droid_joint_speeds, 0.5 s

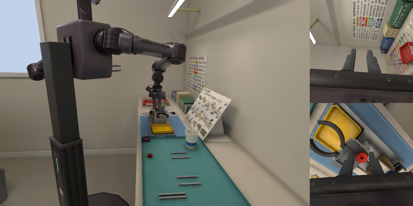R joints 80 40 -100 100 -75 -10 145, 443 -162 1009, -1 0 -100, -7 100 0, 33. L joints -50 34 28 141 -11 2 133, 447 263 1258, 94 -35 1, 1 0 -100, 24. Torso joints 916. Base. Camera -413 -919 1349, 72 65 -26, 67 -74 2

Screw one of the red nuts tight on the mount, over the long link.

[0.20, -0.04, -0.27, 0.02, 0.17, 0.12, -2.03, 0.70, 0.00, 0.00, 0.00, 0.00, 0.00, 0.00, 0.00, 0.78, 0.000, 0.000, 0.000, 0.000]
